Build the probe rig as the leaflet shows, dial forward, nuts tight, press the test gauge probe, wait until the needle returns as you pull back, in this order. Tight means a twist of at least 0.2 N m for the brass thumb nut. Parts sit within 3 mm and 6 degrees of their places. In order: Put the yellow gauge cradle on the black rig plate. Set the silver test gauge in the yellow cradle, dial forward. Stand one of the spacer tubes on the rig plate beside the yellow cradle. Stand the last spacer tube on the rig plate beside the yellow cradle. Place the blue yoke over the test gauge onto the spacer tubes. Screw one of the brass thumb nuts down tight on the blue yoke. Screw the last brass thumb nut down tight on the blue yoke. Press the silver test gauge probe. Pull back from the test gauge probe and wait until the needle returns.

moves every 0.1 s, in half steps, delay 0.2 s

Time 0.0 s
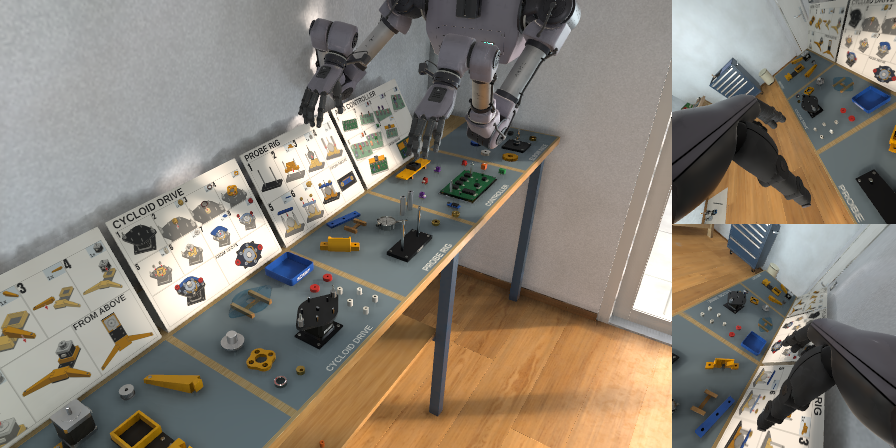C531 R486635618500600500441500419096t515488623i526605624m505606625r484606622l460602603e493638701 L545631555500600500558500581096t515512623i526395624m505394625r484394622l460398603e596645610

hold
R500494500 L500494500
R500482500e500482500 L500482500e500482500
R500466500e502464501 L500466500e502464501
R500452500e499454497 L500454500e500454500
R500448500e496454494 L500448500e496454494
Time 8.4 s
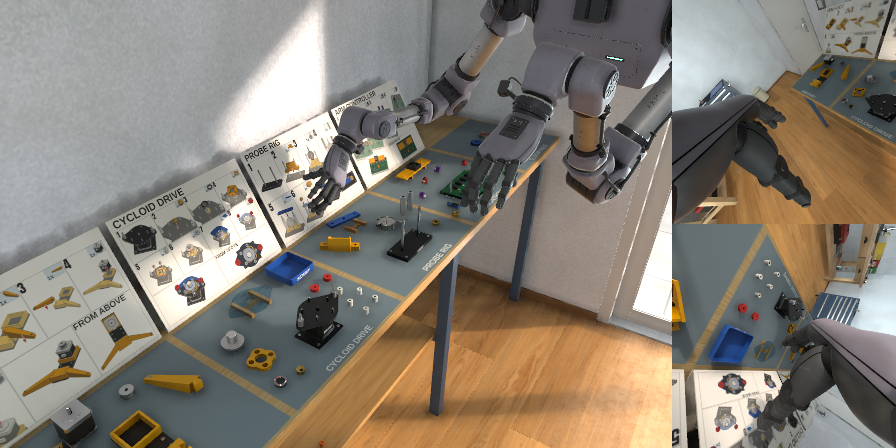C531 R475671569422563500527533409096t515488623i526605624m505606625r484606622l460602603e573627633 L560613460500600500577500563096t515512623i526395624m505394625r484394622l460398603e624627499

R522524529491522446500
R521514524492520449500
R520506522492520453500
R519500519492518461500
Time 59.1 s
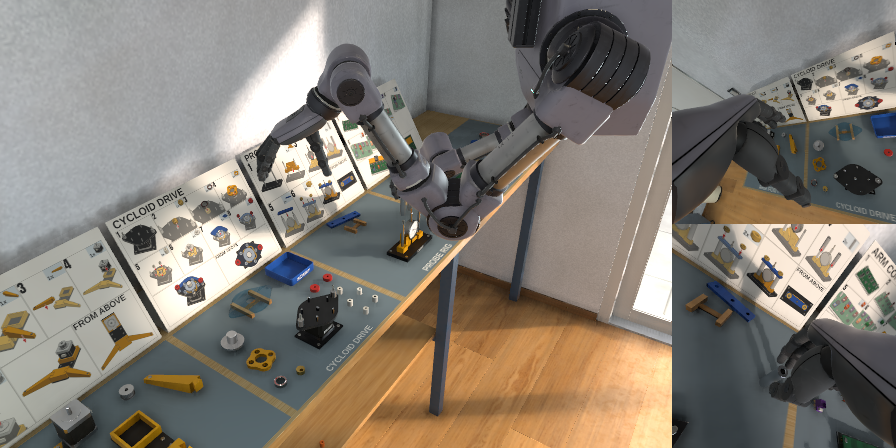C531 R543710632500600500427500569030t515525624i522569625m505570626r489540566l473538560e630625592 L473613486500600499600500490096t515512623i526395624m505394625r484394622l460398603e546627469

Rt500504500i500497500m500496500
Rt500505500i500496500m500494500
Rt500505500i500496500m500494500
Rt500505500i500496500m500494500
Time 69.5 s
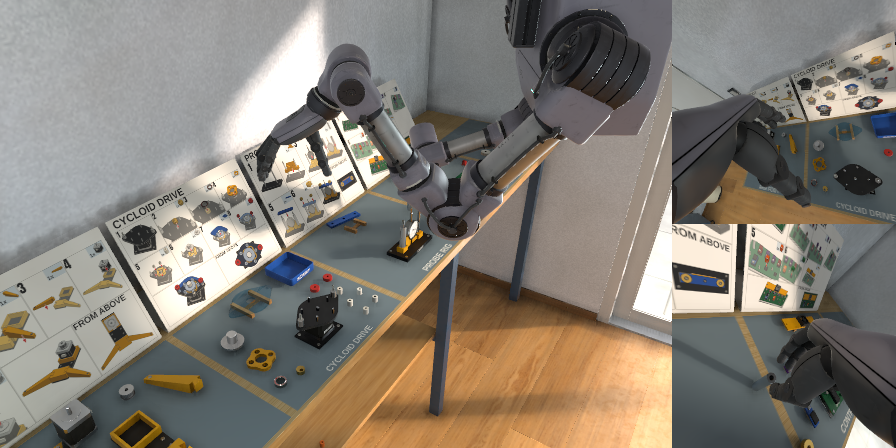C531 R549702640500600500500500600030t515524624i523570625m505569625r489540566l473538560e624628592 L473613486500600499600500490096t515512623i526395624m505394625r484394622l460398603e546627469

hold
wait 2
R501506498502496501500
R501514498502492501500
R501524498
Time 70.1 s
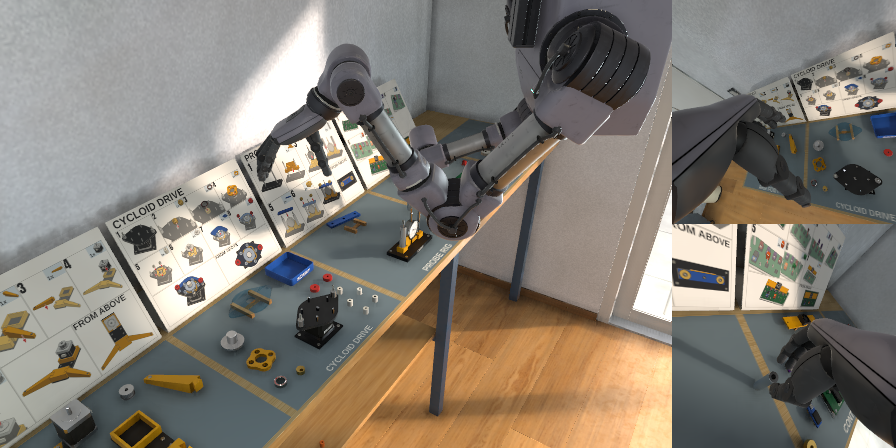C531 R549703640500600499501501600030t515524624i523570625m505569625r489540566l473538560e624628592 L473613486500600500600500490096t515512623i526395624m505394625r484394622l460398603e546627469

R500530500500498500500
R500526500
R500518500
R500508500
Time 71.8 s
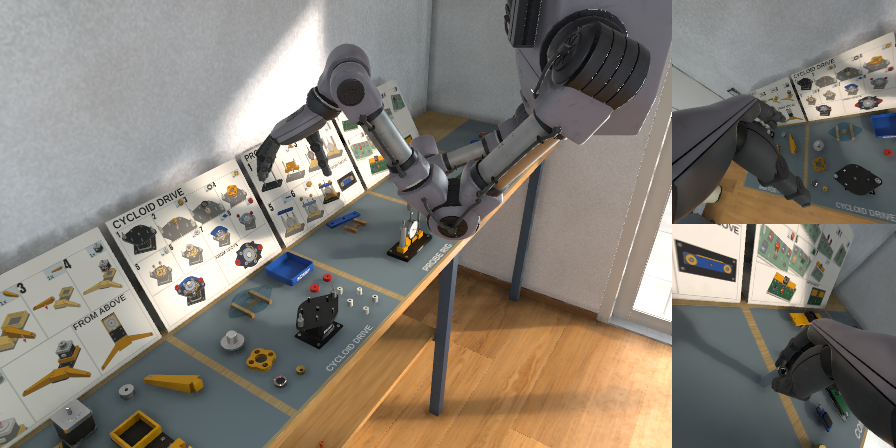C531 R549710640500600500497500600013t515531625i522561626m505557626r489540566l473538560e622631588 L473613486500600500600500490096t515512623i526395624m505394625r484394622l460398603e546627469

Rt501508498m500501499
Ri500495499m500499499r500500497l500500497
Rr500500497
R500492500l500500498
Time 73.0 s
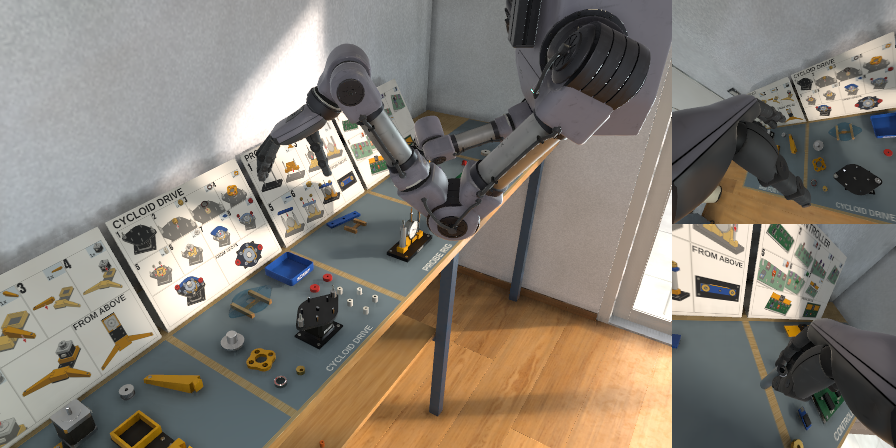C531 R549689635500600500483500598010t515533624i522561626m505557625r488542559l473539554e635619599 L473613486500600500600500490096t515512623i526395624m505394625r484394622l460398603e546627469

R501440420496442499500l500501498
R501464422497442501500m500498499r500501498
R503482423497444501500
R501492420496444501500
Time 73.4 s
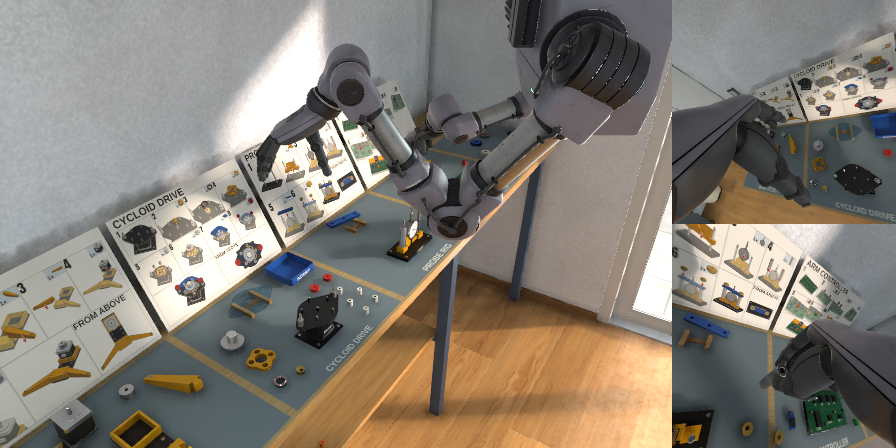C531 R549675620501600499449501586010t515534624i522561626m505557625r488543557l472540552e643609605 L473613486500600500600500490096t515512623i526395624m505394625r484394622l460398603e546627469

R501500422496444501500
R500510437497452501500
R499518451497464501500
R500524468497476501500
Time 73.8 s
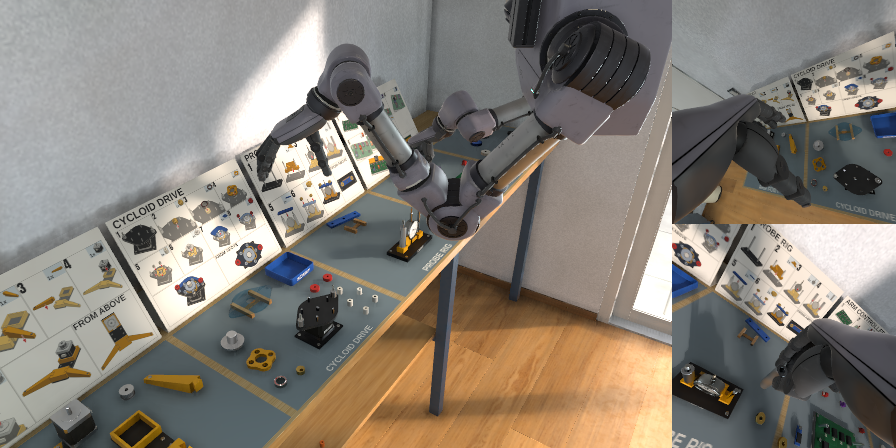C531 R550672601501600498416502554010t515534624i522561626m505556625r488543556l472540551e651609595 L473613486500600500600500490096t515512623i526395624m505394625r484394622l460398603e546627469

R501524485498488499500
R500520494t501507498m500499500
R499518497t501505498i499494498m500500501r500499501
R500512500r500499502l500500501
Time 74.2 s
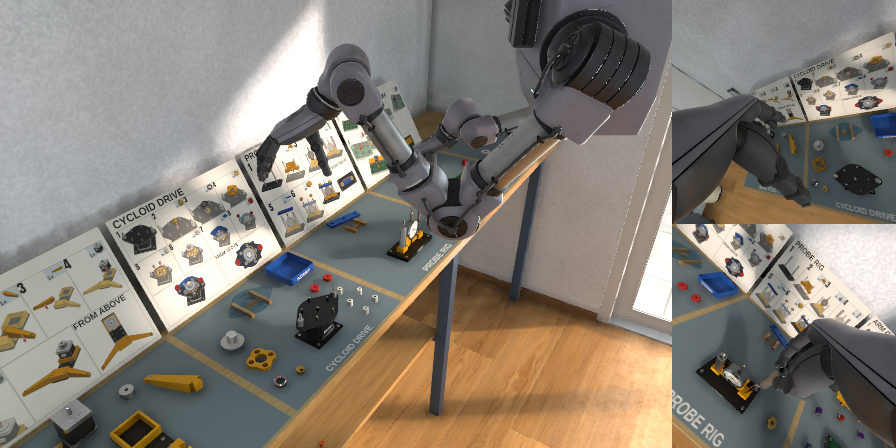C531 R550677596501600497409502540010t515534624i522561626m505556625r488543556l472540551e652613588 L473613486500600499600500490096t515512623i526395624m505394625r484394622l460398603e546627469

R499506502499500502500
R499504502m500499499l500499501
hold
hold
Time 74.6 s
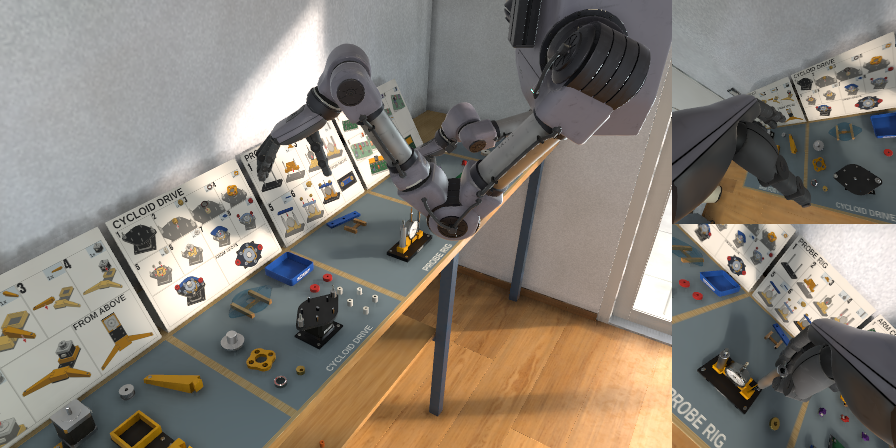C531 R550679595501600497408502540011t514533624i522561626m505557626r488542557l472540552e652614587 L473613486500600500600500490096t515512623i526395624m505394625r484394622l460398603e546627469

hold
hold
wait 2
R502500501501500503500
R504502499501500509500
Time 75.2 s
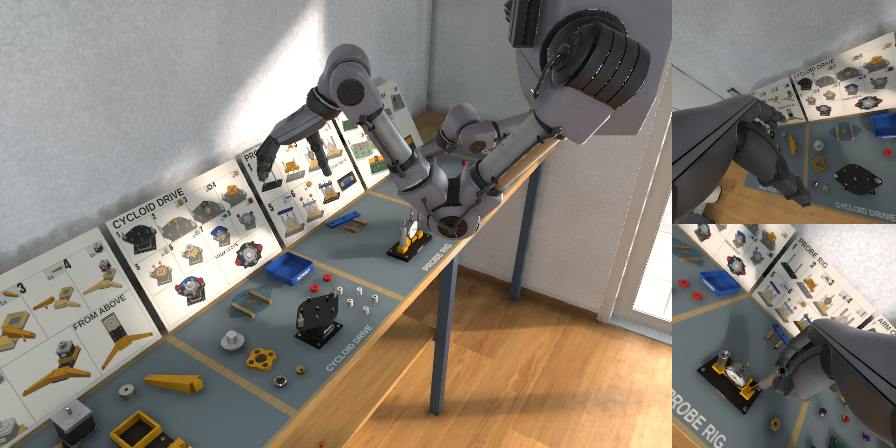C531 R550680595501600497409502540010t514533624i522560626m505556625r488542557l473539552e652614587 L473613486500600500600500490096t515512623i526395624m505394625r484394622l460398603e546627469

R504506499501500511500
R503506499
R500506500
R500508500
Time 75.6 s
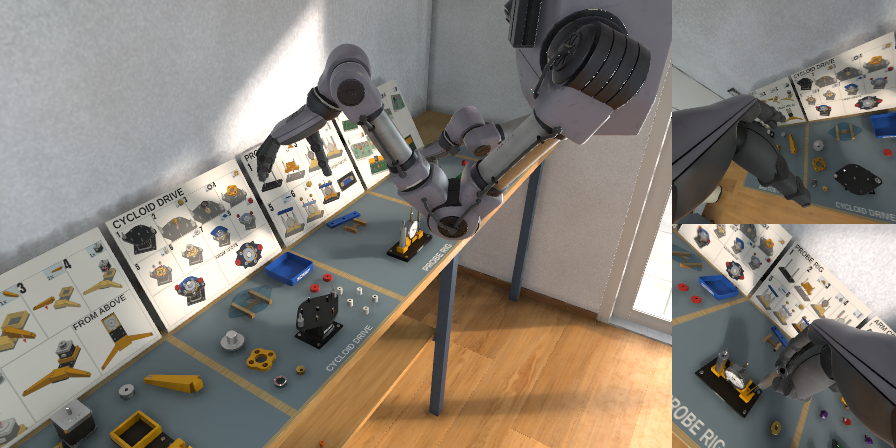C531 R550680595495600498409497540010t514533624i522560626m505556625r488542558l473539552e654613585 L473613486500600500600500490096t515512623i526395624m505394625r484394622l460398603e546627469

R500510500t502507499m500501500
R498512499
R500508500
Rm500497499
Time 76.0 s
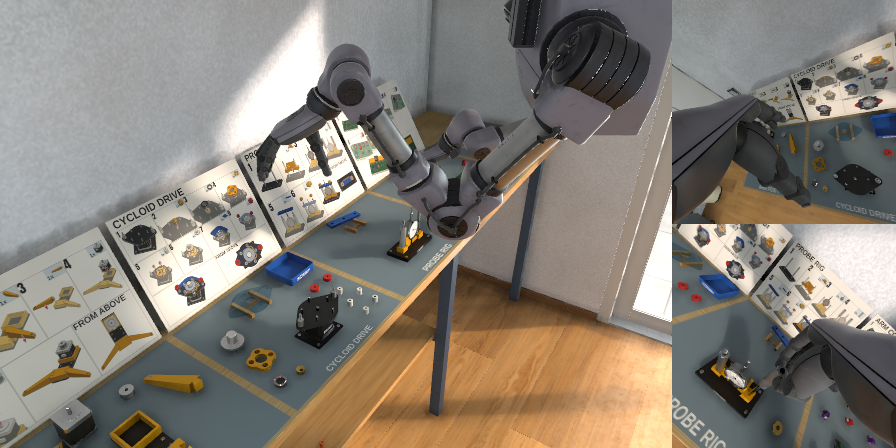C531 R550683595495600498409497540011t515533625i522561626m505557625r488542558l473539552e654614583 L473613486500600499600500490096t515512623i526395624m505394625r484394622l460398603e546627469

R500500500
hold
Rt501507498i499494498m500499499
hold
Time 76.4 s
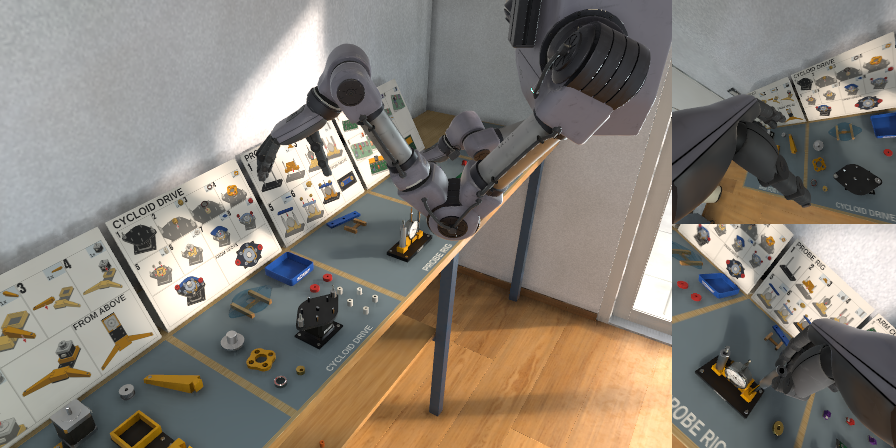C531 R550683595495600498409497540010t515533625i522561626m505556625r488542558l473539552e654614583 L473613486500600500600500490096t515512623i526395624m505394625r484394622l460398603e546627469

R500502500
R500508500
R500516500
R500530500
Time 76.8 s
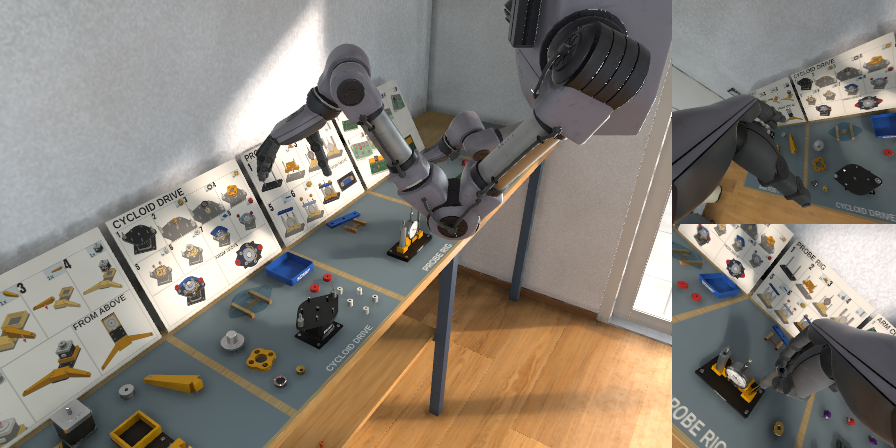C531 R550684595495600498409497540010t515533625i522561626m505556624r488542558l473539552e653614583 L473613486500600500600500490096t515512623i526395624m505394625r484394622l460398603e546627469

R502542501
R500550500
R500554500
R500552500
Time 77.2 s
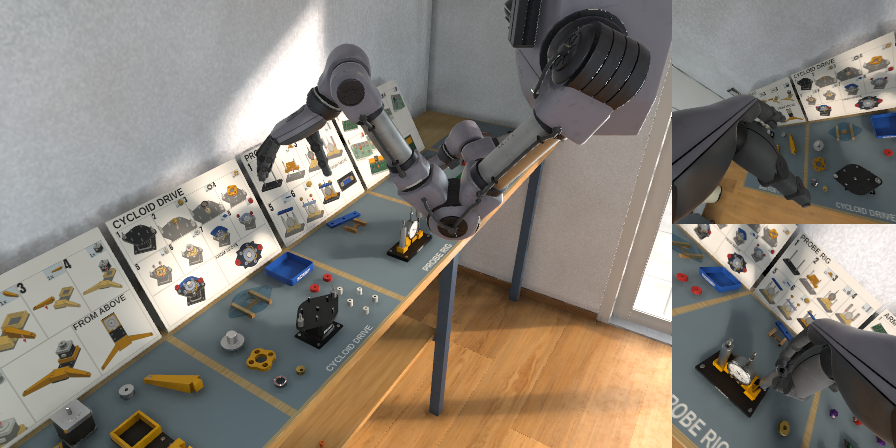C531 R550693595495600498409497540010t515533625i522561626m505556624r488542558l473539552e651619577 L473613486500600499600500490096t515512623i526395624m505394625r484394622l460398603e546627469

R500542500t501508498i499493498m500499500l500501500
R500530500r500500499l500501499
R502518501
hold
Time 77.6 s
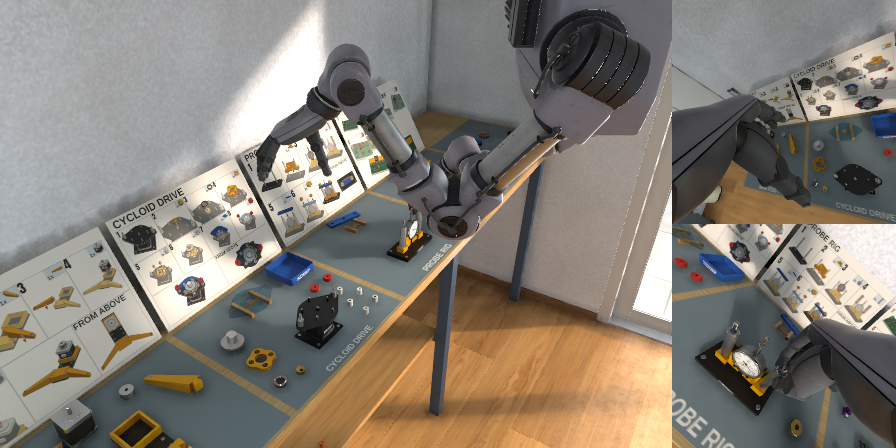C531 R550702595495600498408497540010t515533625i522561626m505556625r488542557l472540552e648623573 L473613486500600499600500490096t515512623i526395624m505394625r484394622l460398603e546627469

Rt501505499i500495499
Rt500501500i500499500m500499500
Rt500499500i500500499m500501500
Ri500501500
Rt500499500i500501500m500501500
Rt500499500i500501500m500502500
Rt500496500i500503500m500504500
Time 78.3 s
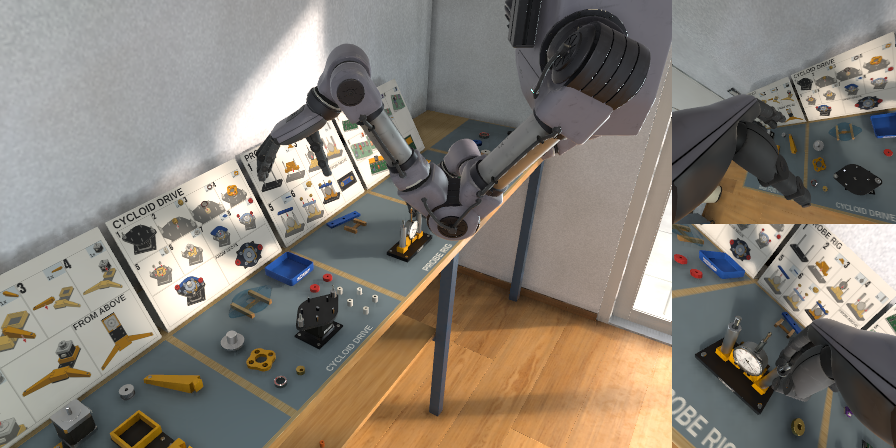C531 R550703595495600498409497540013t514532625i522563626m505558625r488542557l472540551e648623573 L473613486500600500600500490096t515512623i526395624m505394625r484394622l460398603e546627469

Rt500495500i500504500m500507500r500499504l500499503
Rm500506500r500498506l501498505
Rt501499499i500501499r500498506l501498506
Rr500499505
Rl500500503
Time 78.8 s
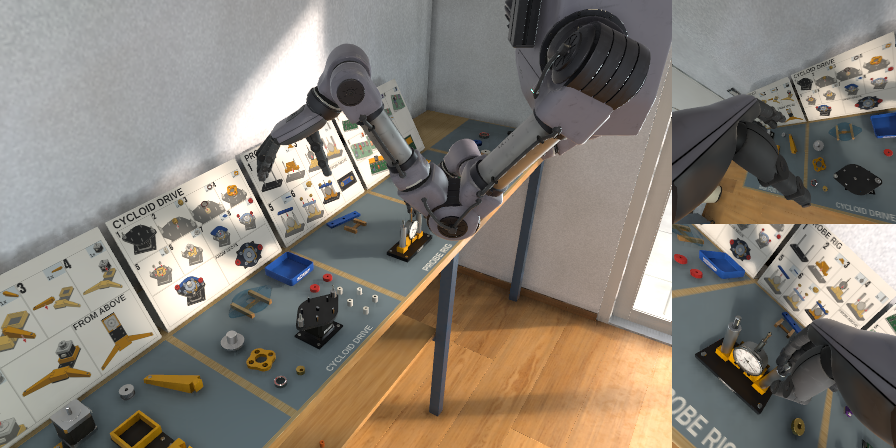C531 R550703595495600498409497540023t514527625i522567626m505565625r489541561l473538555e648623573 L473613486500600500600500490096t515512623i526395624m505394625r484394622l460398603e546627469

R498496499r500500502
R498480499l500500501
R500458500r500500501
R502430501
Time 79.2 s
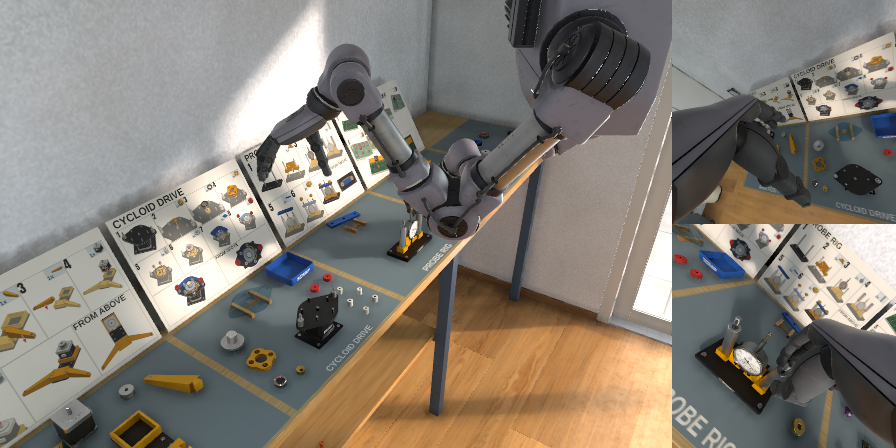C531 R550702595495600498409497540023t515528624i522566625m505565625r489540565l473538559e648623573 L473613486500600500600500490096t515512623i526395624m505394625r484394622l460398603e546627469

R500418500
R500432500
R500458500
R500480500
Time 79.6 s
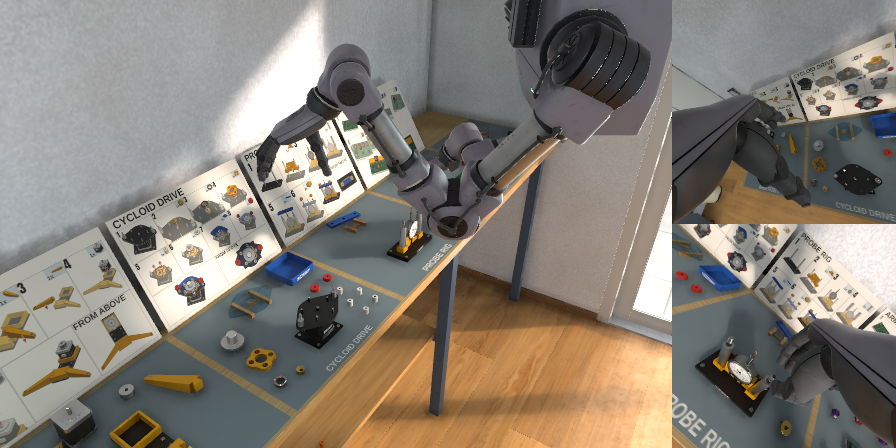C531 R550689595495600498409496540023t515528624i522566625m505565625r489540566l473538559e652617579 L473613486500600500600500490096t515512623i526395624m505394625r484394622l460398603e546627469

hold
hold
hold
hold
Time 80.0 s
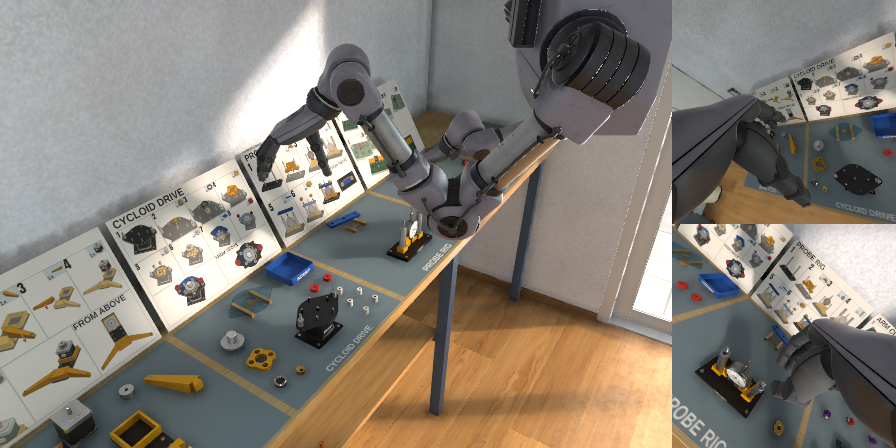C531 R550683595495600498409497540023t515528624i522566625m505565625r489540566l473538559e654614583 L473613486500600500600500490096t515512623i526395624m505394625r484394622l460398603e546627469

Rt500500501
Rt500494502i501507502m500495497
Rt500481503i502521503m500483483
Rt500469500i503528501m500478465
Rt500468497i503529497m500487462
Rm500497474
Rm500499488
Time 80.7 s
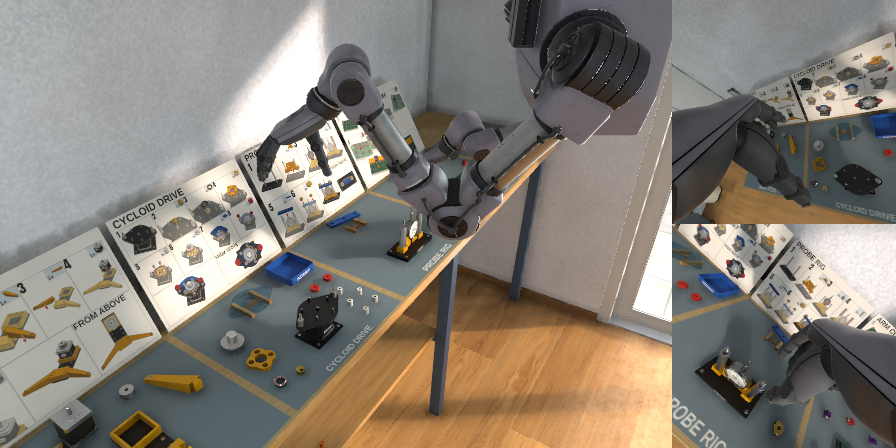C531 R550683595495600498409497540050t515503626i525592628m505544597r489540566l473538559e654614583 L473613486500600500600500490096t515512623i526395624m505394625r484394622l460398603e546627469

Rm500499494
Rm500500495
R496500501500502500500t500501500i499495501
R485500508500504500500t500505501i499491501
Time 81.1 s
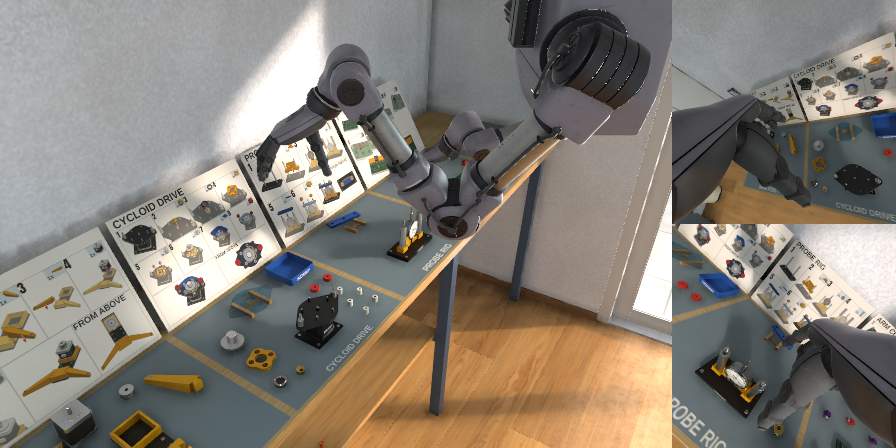C531 R550683595495600498409497540070t515488623i526605625m505543577r489540566l473538559e654614583 L473613486500600500600500490096t515512623i526395624m505394625r484394622l460398603e546627469

R469500517500508500500t500508501i499489501
R445500532501516498500t500510501i499490500
R422500544501524498500t500510500i499490495
R405500550501528498500t500510495i499490490
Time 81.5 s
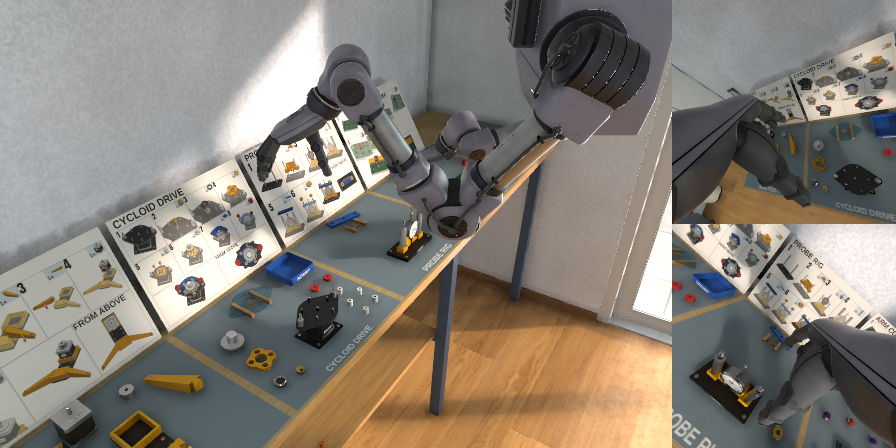C531 R545683598495600498411497545058t515495624i525594626m505544574r489540566l473538559e647619584 L473613486500600499600500490096t515512623i526395624m505394625r484394622l460398603e546627469

R399508555501530496500t500510490i499491487
R395528555501532496500t500510486i499492489
R395554555503532497500t500510489i499491494
R400582553503530497500t500510494i500496498
